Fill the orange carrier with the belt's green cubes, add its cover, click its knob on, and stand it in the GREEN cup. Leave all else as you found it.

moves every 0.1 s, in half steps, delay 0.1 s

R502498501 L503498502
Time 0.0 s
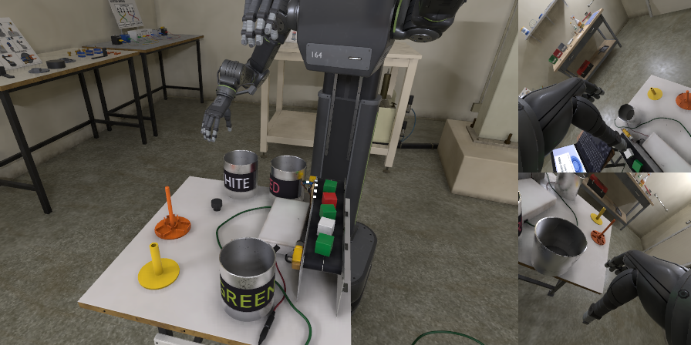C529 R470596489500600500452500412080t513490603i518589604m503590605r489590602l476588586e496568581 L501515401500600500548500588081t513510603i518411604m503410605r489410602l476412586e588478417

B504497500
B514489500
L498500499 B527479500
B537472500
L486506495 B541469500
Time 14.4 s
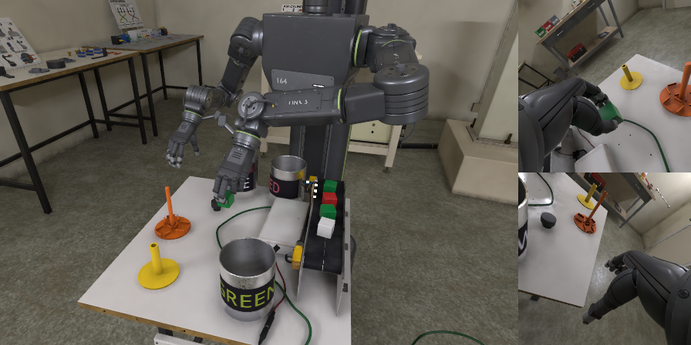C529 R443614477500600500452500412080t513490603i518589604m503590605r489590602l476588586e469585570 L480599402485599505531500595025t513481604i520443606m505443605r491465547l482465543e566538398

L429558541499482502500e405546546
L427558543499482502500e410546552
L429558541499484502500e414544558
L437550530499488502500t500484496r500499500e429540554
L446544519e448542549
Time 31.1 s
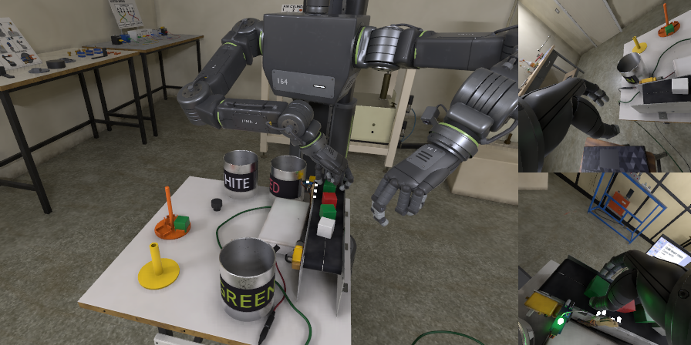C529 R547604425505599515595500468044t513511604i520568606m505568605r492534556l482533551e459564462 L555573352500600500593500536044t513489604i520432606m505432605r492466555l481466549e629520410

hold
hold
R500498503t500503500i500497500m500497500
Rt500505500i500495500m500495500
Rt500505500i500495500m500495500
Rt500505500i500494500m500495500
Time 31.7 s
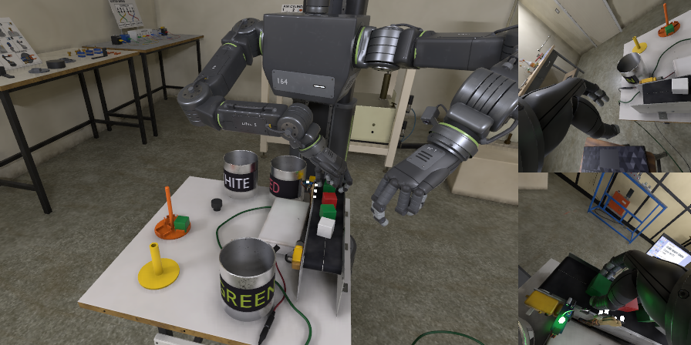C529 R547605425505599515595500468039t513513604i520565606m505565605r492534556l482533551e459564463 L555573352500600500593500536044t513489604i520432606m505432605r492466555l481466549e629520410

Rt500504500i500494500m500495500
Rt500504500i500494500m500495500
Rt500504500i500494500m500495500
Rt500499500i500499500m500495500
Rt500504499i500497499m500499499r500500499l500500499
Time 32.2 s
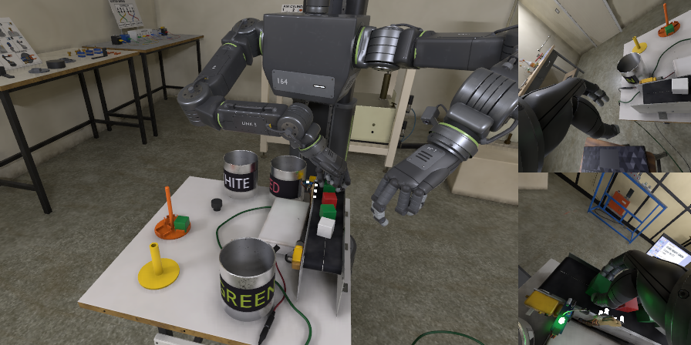C529 R547605425505599515595500468027t513518605i520557606m505558606r492534556l482533551e459564463 L555573352500600500593500536044t513489604i520432606m505432605r492466555l481466549e629520410

Rt501511497i500495498m500497498r500500498l500500498
Rt501517496i499492498m500495498r500500497l501500498
Rt501516496l501501498
Ri499491498m499493498r500500498l501501498
Rr500500498
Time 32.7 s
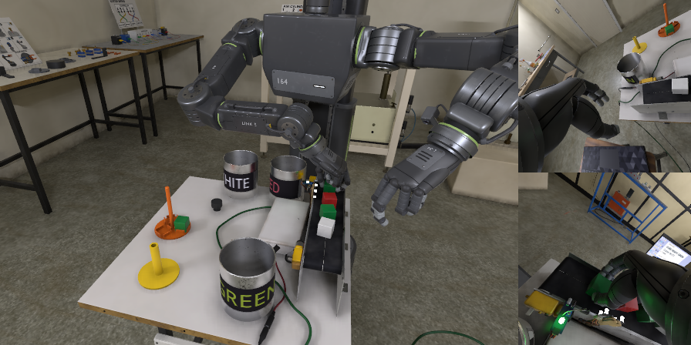C529 R547605425505599515595500468025t512519604i520557606m506558605r492534553l482533548e459564463 L555573352500600500593500536044t513489604i520432606m505432605r492466555l481466549e629520410

Rr500500498l500500498
Rr500500498l500500498
hold
Rt502515497r500500498l500500498
hold
R499492502
R499478502r500501499l500501499
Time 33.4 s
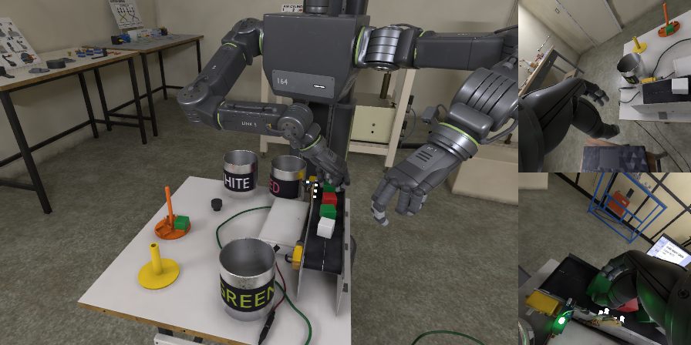C529 R547605425505599515595500468025t513519604i520557606m505557605r492534549l482534544e459564463 L555573352500600500593500536044t513489604i520432606m505432605r492466555l481466549e629520410

R499464502
R499456502
R496446499r499501499l500501499
R486434492e491460486
R465436483500502500500
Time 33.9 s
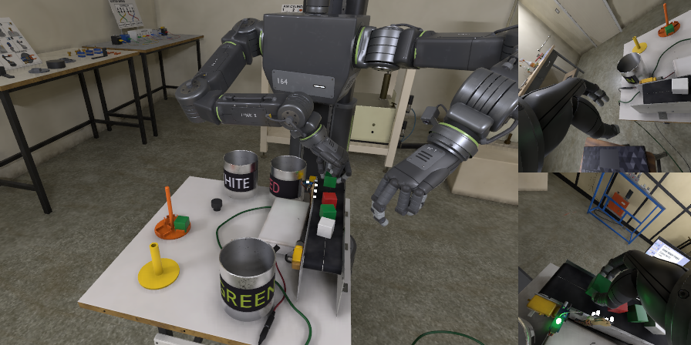C529 R547597424505599515595500468025t513519604i520557606m505557605r492535548l482535543e458561461 L555573352500600500593500536044t513489604i520432606m505432605r492466555l481466549e629520410

R437456477500504500500
R414480475500508500500
R401490472500510500500
R396496471500510500500
R395498473500510500500
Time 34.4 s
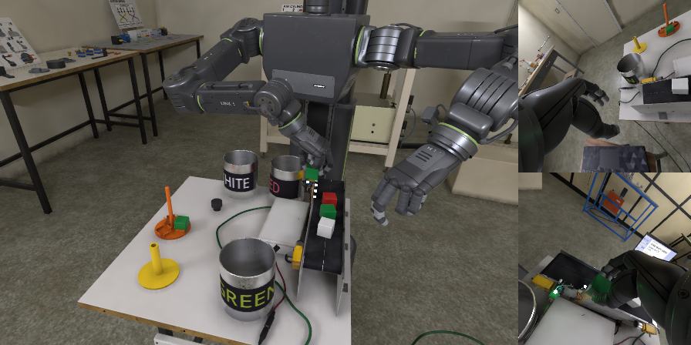C529 R530590418506599515593500463025t513519604i520557606m505557605r491535547l482535543e448555465 L554573352500600500593500536044t513489604i520432606m505432605r492466555l481466549e629520410

R397500474500510500500
R395496476500512500500
R397496477500512500500
R397494477499510502500
R395498476500510503500
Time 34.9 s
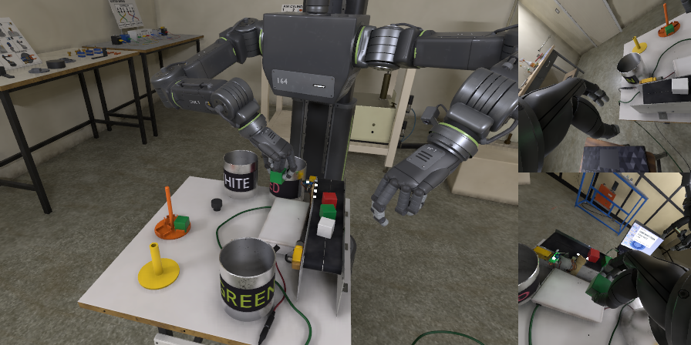C529 R510589413508599514590499456025t513519604i520557606m505557605r491535547l482535543e440555472 L555573352500600500593500536044t513489604i520432606m505432605r492466555l481466549e629520410

R395498473500510503500
R394500475500512500500
R395498476500512500500e477486520
R395498476500512500500e480484517
R397496474499510502500e481472508
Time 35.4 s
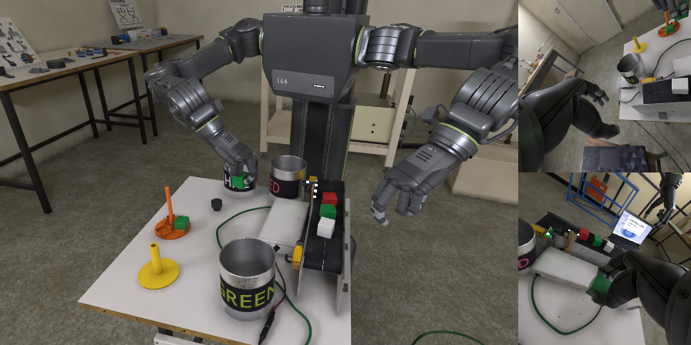C529 R486589406509599514586500449025t513519604i520557606m505557605r491535547l482535543e433552479 L555573352500600500593500536044t513489604i520432606m505432605r492466555l481466549e629520411

R398496473499510502500e486470502
R398496473499510502500e490476503
R398496476500512500500e493474500
R397496477500512500500e495472494
R400502482500510500500e498476493
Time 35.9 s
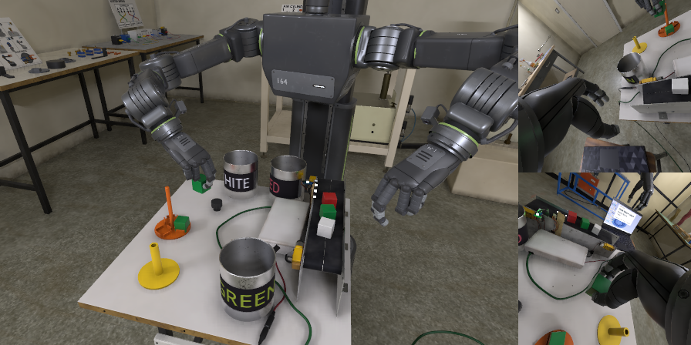C529 R467589401510599513582500443025t513519604i520557606m505557605r491535547l482535543e431548480 L555573352500600500593500536044t513489604i520432606m505432605r492466555l481466549e629520411

R409516494499508502500
R419528504499506502500
R424536510499506502500
R426538509499506502500
R427538510499506502500
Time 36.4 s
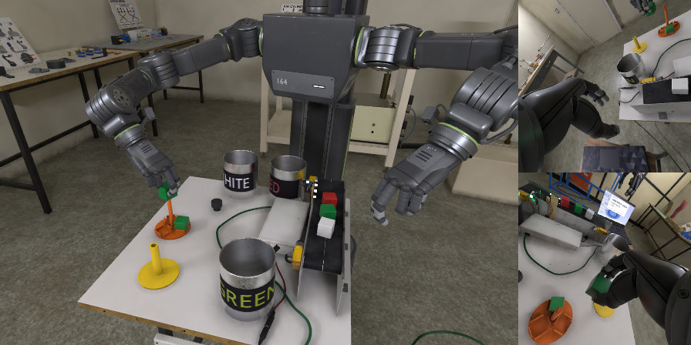C529 R448593400510599512579500438025t513519604i520557606m505557605r491535547l482535543e430546480 L555573352500600500593500536044t513489604i520432606m505432605r492466555l481466549e629521411

R438546513499506502500
R458562519
R476578522
R486586525
R496580525
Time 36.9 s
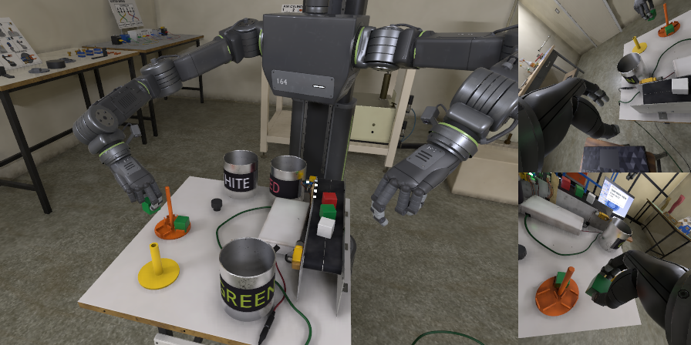C529 R438606402510599512577500436025t513519604i520557606m505557605r491535547l482535543e431551481 L555573352500600500593500536044t513489604i520432606m505432605r492466555l481466549e629521411

R506570525e506526509
R516558525
R522552527
R519542524
hold
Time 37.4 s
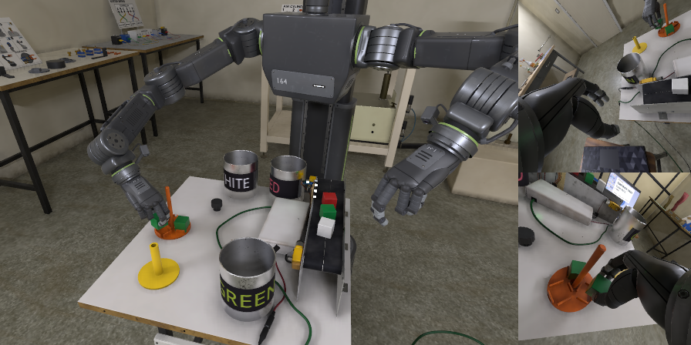C529 R440620407510599512577500436025t513519604i520557606m505557605r491535547l482535543e432557484 L555573352500600500593500536044t513489604i520432606m505432605r492466555l481466549e629520411

hold
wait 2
R502500504501502498500
R501504506
R501508506500502500500
R502512504
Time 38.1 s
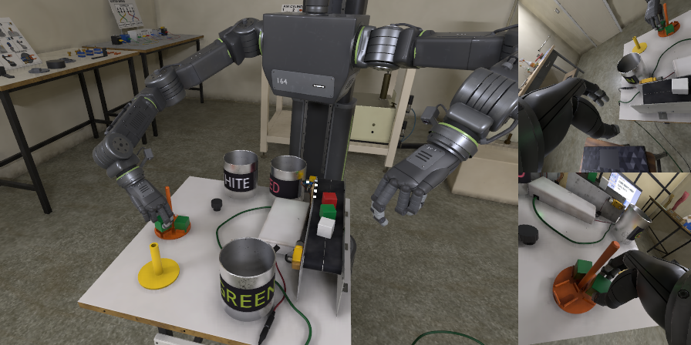C529 R441622409510599512576500435025t513519604i520557606m505557605r491535547l482535543e431559486 L555573352500600500593500536044t513489604i520432606m505432605r492466555l481466549e629520411

R503512502
R502512501
R500512503t503515496i498491497r500501499
R498514503
hold
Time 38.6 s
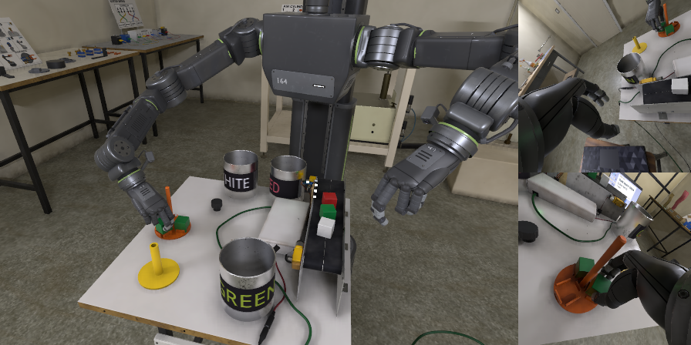C529 R441625409510599512576500435025t513519604i520556605m505557605r491535547l482535543e432560486 L555573352500600500593500536044t513489604i520432606m505432605r492466555l481466549e629520411

hold
hold
Rt500516496i499491498m501495498
hold
hold
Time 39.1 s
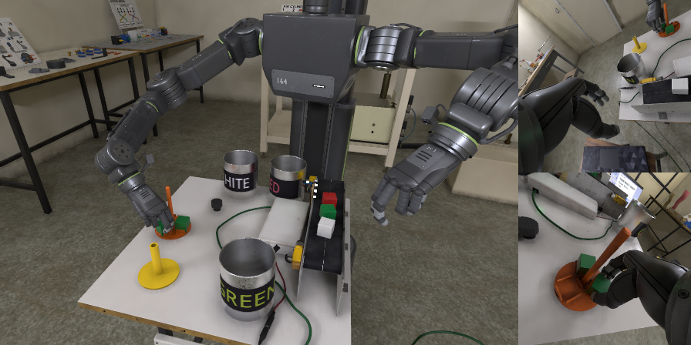C529 R441626409510599512576500435025t514519604i519557605m505556605r491536547l482535543e433561485 L555573352500600500593500536044t513489604i520432606m505432605r492466555l481466549e629520411

Rt500508499i500495499m500497499
Rt501500500i500500499m499499500
Rt501499500i500501500m499500500
Rt501499500i500502500m499502500
Rt500498500i500502500m500502500
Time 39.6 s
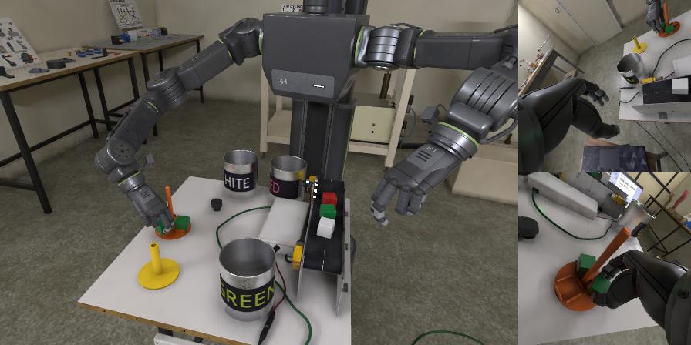C529 R441626409510599512576500435028t514517605i519558605m505557605r491536547l482535543e433561485 L555573352500600500593500536044t513489604i520432606m505432605r492466555l481466549e629520411

Rt500498500i500503500m500503500
Rt500493500i500508500m500508500r500499503l500499503
Rt499495500m500508500
Rr500499505l501497504
Ri500502500l501499504
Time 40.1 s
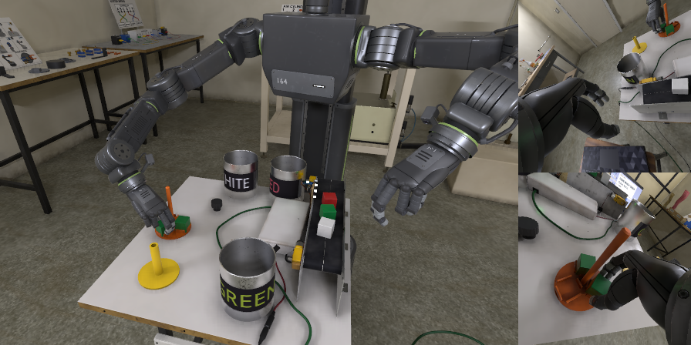C529 R441626409510599512576500435041t514512605i520565605m505565605r491535549l481535545e433561485 L555573352500600500593500536044t513489604i520432606m505432605r492466555l481466549e629520411

Rl500500503
Rr500500502l500500502
hold
Rr500500502
Rl501500501
hold
Rr500499501
hold
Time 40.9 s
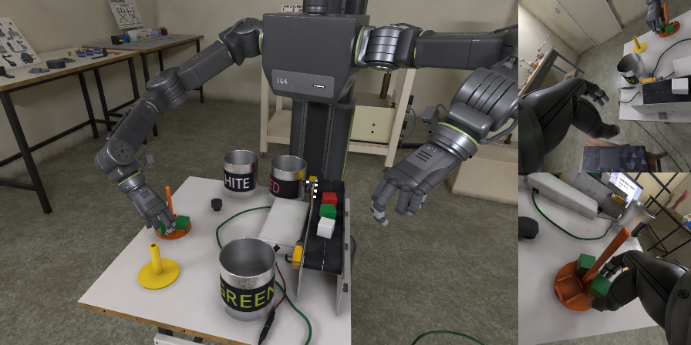C529 R441626409510599512576500435044t513510605i520567605m505567605r491534555l482533550e433561485 L555573352500600500593500536044t513489604i520432606m505432605r492466555l481466549e629520411

R500496503
R499484502
R499470502
R498460499
R498454496
R497444490
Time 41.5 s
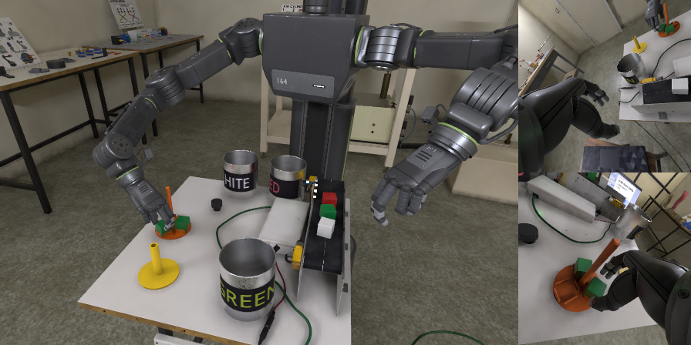C529 R440622409510599512576500435044t513510605i520567605m505567605r492534555l482533550e431559486 L555573352500600500593500536044t513489604i520432606m505432605r492466555l481466549e629520411

R496434485
R494426481
R499424482
R513428482500496500500e496464482
R531434486500492500500
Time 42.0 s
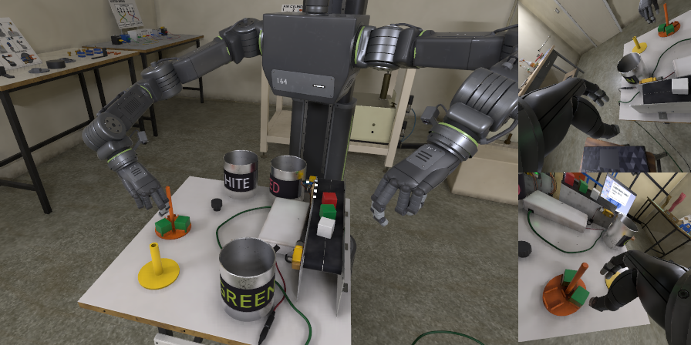C529 R440608405510599512576500435044t513510605i520567605m505567605r492534555l482533550e430554485 L555573352500600500593500536044t513489604i520432606m505432605r492466555l481466549e629520411

R544438485500490500500
R549438485501490498500
R553438483501488498500
R552442484500488500500e508464473
R537460491e504468481
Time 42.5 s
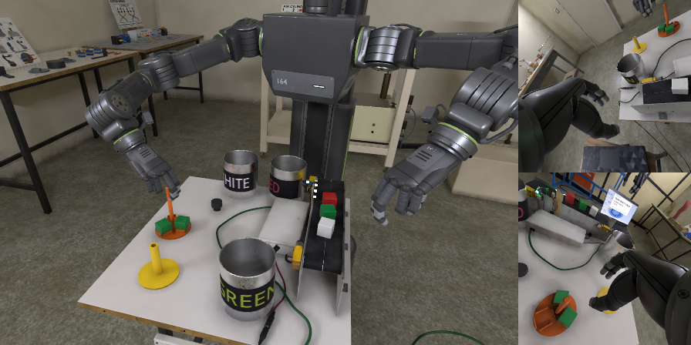C529 R449595401509599513581500441044t513510605i520567605m505567605r492534555l482533550e429548481 L555573352500600500593500536044t513489604i520432606m505432605r492466555l481466549e629520411

R518478496
hold
hold
hold
R538496503500492500500
R576494502500484500500
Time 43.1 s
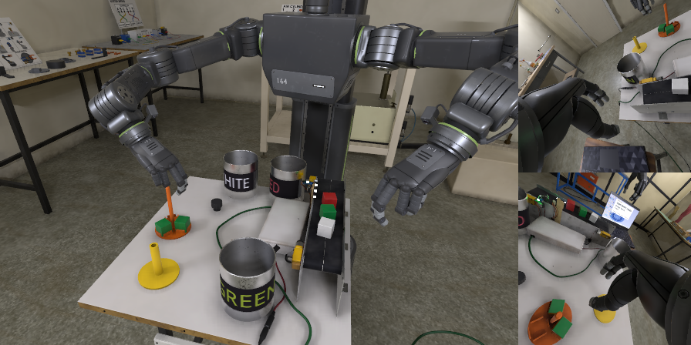C529 R452591400509599513582500443044t513510605i520567605m505567605r492534555l482533550e430543479 L555573352500600500593500536044t513489604i520432606m505432605r492466555l481466549e629520411

R607494501500478500500
R616494500500476500500
R617494498501476498500e534502458
R614496499500474497500e537500458
R614496499500474497500
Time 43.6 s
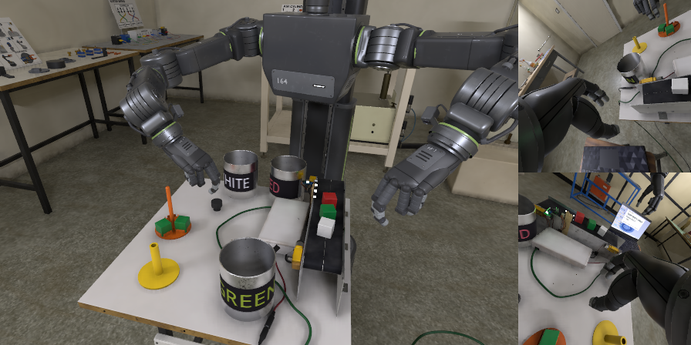C529 R472590399506599514589501455044t513510605i520567605m505567605r492534555l482533550e434544474 L555573352500600500593500536044t513489604i520432606m505432605r492466555l481466549e629520411

R614494499498474499500
R617492498500476500500
R617492498500476500500e557498451
R617490498500476500500e562480444
R617490498498476499500e565478447
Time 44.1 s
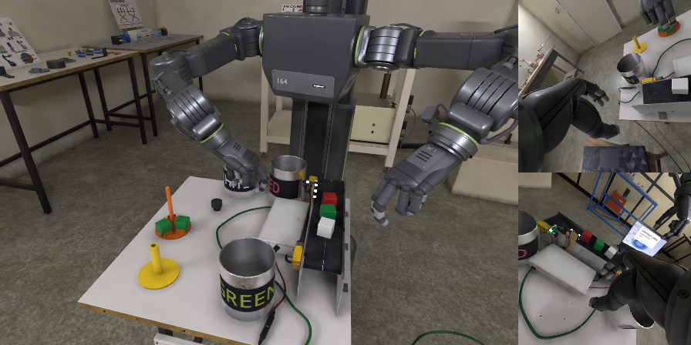C529 R496589399504599516596501472044t513510605i520567605m505567605r492534555l482533550e444544464 L555573352500600500593500536044t513489604i520432606m505432605r492466555l481466549e629520411

R616490500498476499500e571484449
R616492500498476499500e578492454
R617492501500476500500e588492454
R616492500500476500500e593482457
R616490500498476499500e603484457
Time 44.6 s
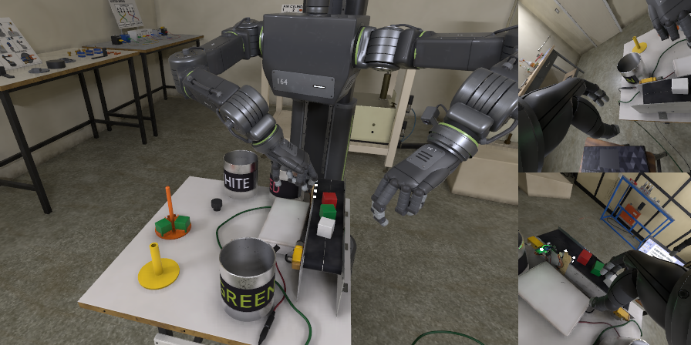C529 R521588398501599516600500490044t513510605i520567605m505567605r492534555l482533550e459541454 L555573352500600500593500536044t513489604i520432606m505432605r492466555l481466549e629521411

R608496499498476499500e603490467
R577514501
R542538501
R513556502498498499500
R502562504
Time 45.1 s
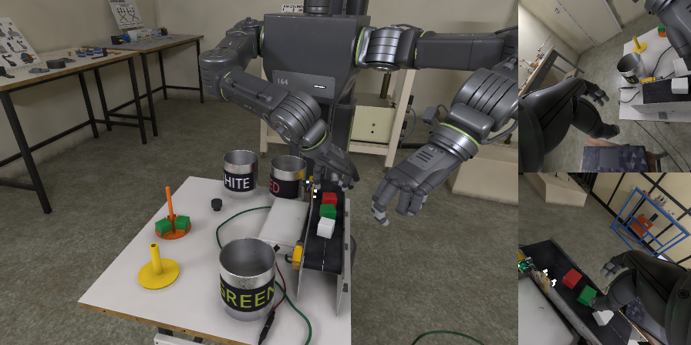C529 R540589397499599516600500504044t513510605i520567605m505567605r492534555l482533550e477540448 L555573352500600500593500536044t513489604i520432606m505432605r492466555l481466549e629521410

R500544503
R502522504
R500506503
hold
hold
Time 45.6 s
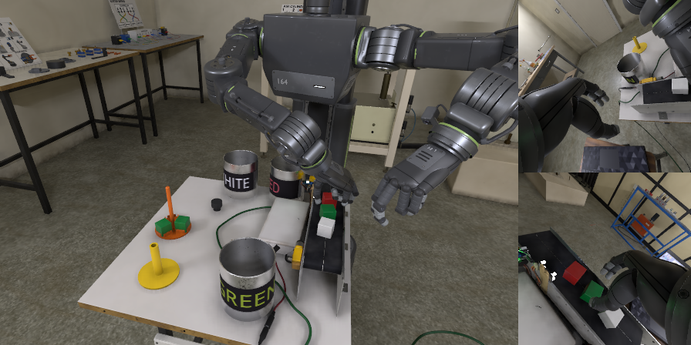C529 R541598397500599516600500505044t513510605i520567605m505567605r492534555l482533550e479545449 L555573352500600500593500536044t513489604i520432606m505432605r492466555l481466549e629521411

hold
R498508503
R498518503
R496524502
R496526502
R498526503
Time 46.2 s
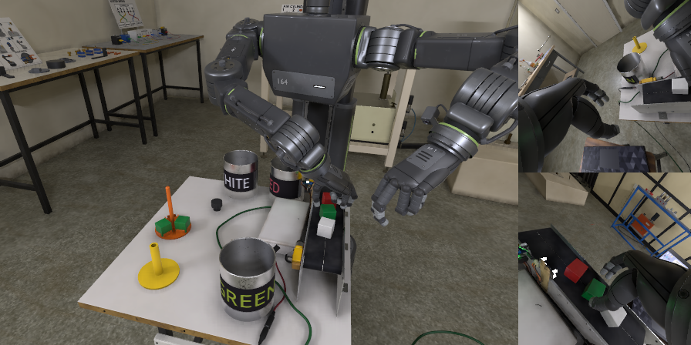C529 R541600397500599516600500505044t513510605i520567605m505567605r492534555l482533550e479546449 L555573352500600500593500536044t513489604i520432606m505432605r492466555l481466549e629521410

R498524503
R499516502
hold
hold
hold
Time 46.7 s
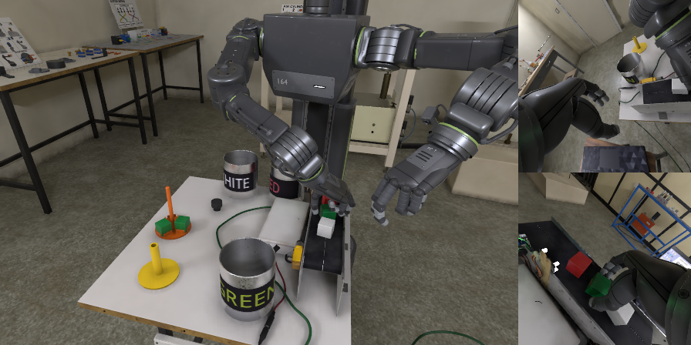C529 R540605397500599516600500505044t513510605i520567605m505567605r492534555l482533550e481549449 L555573352500600500593500536044t513489604i520432606m505432605r492466555l481466549e629521410

hold
Rt500505500i500495500m500495500
hold
Rt500505500i500495500m500495500
Rt500505500i500495500m500495500
Ri500495500m500495500
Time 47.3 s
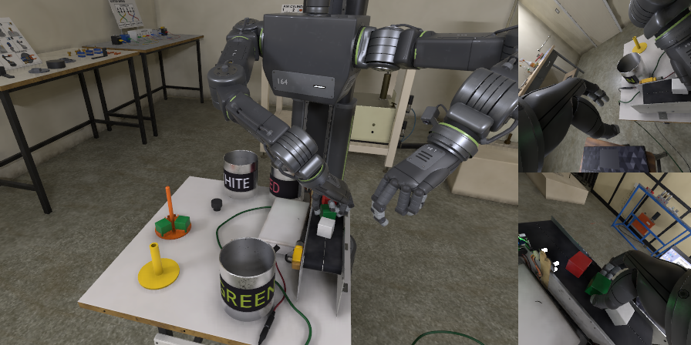C529 R540605397500599516600500505032t513516605i520561605m505561605r492534555l482533550e481549449 L555573352500600500593500536044t513489604i520432606m505432605r492466555l481466549e629521410

Rt500504500i500495500m500495500
Rt500505500i500495500m500495500
Rt500503500i500499500m500499500
Rt500509498i500497499m500497499r500500499l500500499
Rt501514496i499494498m500495497r500500497l500500498
Rt501516496i499493498m500493497
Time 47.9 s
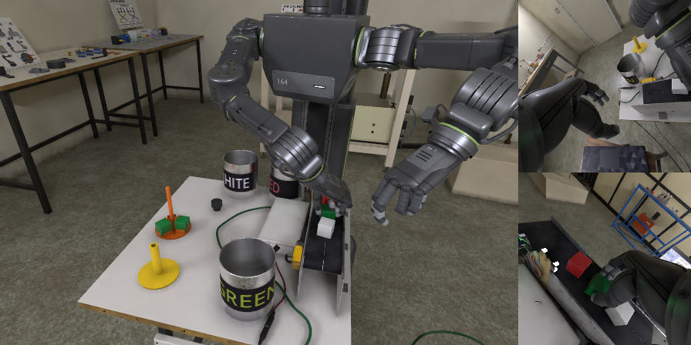C529 R540605397500599516600500505026t513519605i520558606m505558606r492534555l482533549e481549449 L555573352500600500593500536044t513489604i520432606m505432605r492466555l481466549e629521410

Rt501516496i499491498m500492497r500500498l501500498
Rr500500498l501500498
Rr500500498
Rr500500498l500500498
hold
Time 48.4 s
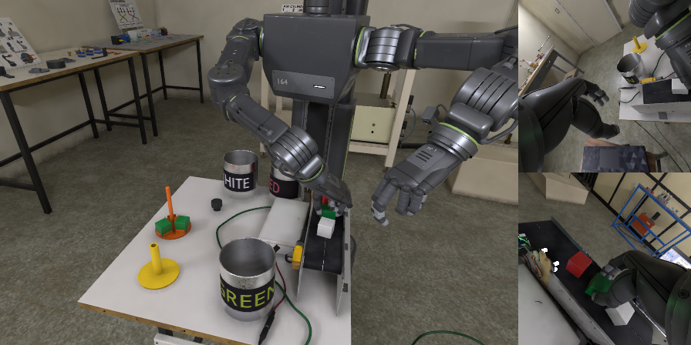C529 R540605397500599516600500505025t513519604i520557605m506557605r492533551l482533546e481549449 L555573352500600500593500536044t513489604i520432606m505432605r492466555l481466549e629521410

R499496504r500500498l500500498
R499482504
R499464502
R499452502e496472492
R495448504500502500500r500501499l500501499e486466495
R480440510500514500500
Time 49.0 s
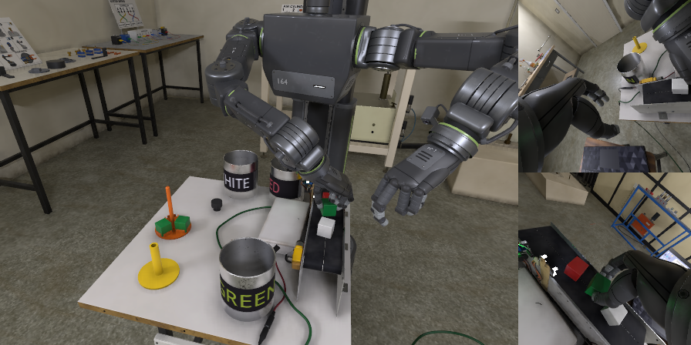C529 R540599397499599516600500505025t513519604i520557605m506557605r492533549l482533544e479547449 L555573352500600500593500536044t513489604i520432606m505432605r492466555l481466549e629520410

R461434515500528500500
R446446522500540500500
R437466523500546500500t502516496r500501499l500501499
R436486522501548498500
R436496522501548498500
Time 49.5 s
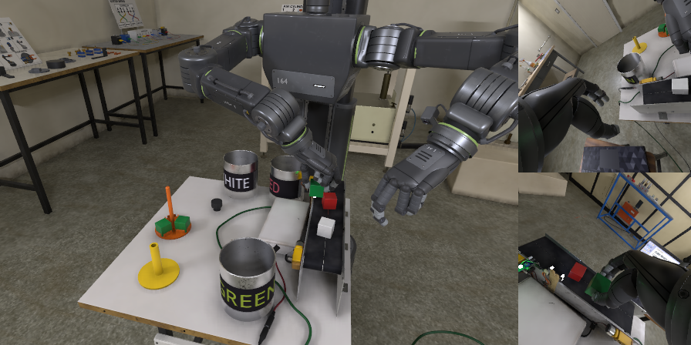C529 R531589400502599515598500481025t513519604i520557605m506557605r492535548l482535543e463539452 L554573352500600500593500536044t513489604i520432606m505432605r492466555l481466549e629520410

R437498523501546498500e420478542
R436498524500546500500r499501500
R436498524500546500500
R435498523500548500500
R435498523501548498500
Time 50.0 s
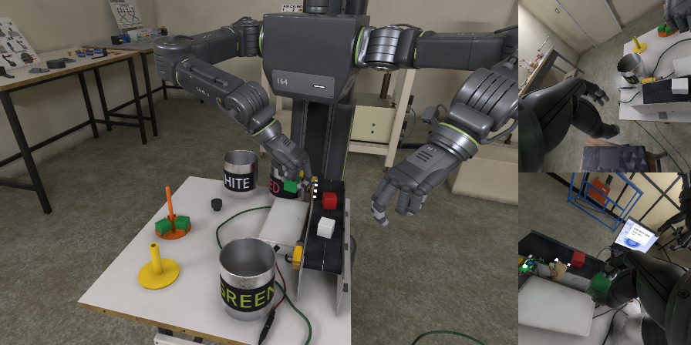C529 R518589404508599513586500449025t513519604i520557605m506557605r491536547l482535543e445534461 L555573352500600500593500536044t513489604i520432606m505432605r492466555l481466549e629520411

R435498523503548500500
R437498523501546498500e453466545
R437498523500546500500
R437498523500546500500
R435498523500548500500
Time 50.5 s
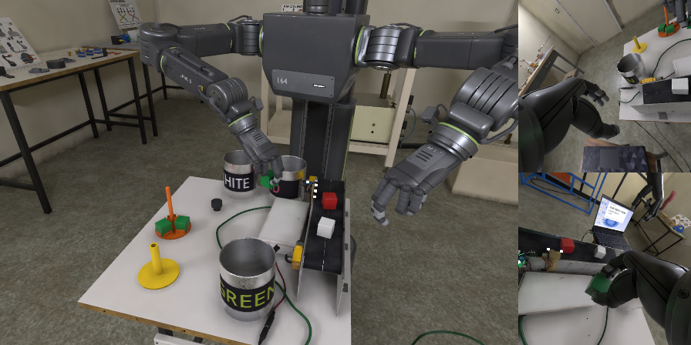C529 R505589408512599510563500423025t513519604i520557605m506557605r491536547l482535543e434528471 L555573352500600500593500536044t513489604i520432606m505432605r492466555l481466549e629520410

R436498522500548500500
R436498522500548500500
R436498522500548500500
R436498522500548500500e472500547
R436498522500548500500
